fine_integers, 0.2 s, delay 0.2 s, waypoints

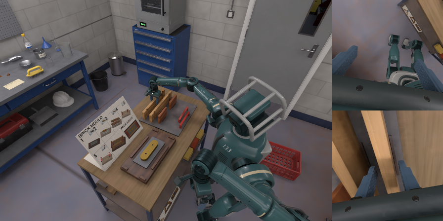R 436 -641 73, 0 0 -100, 83 -56 0, 42. L 320 266 404, 0 0 -100, 0 -100 0, 110. Base. Camera 474 570 1135, -8 -72 -69, -99 11 0
43585,-64084,7280,-27754,-14662,-15,4183,32018,26634,40350,31413,4,6,11000,0,0,0

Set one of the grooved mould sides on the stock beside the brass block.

43649,-64107,6901,-27655,-14876,-5,4183,32025,26671,40312,31415,5,3,11000,50,3,-9
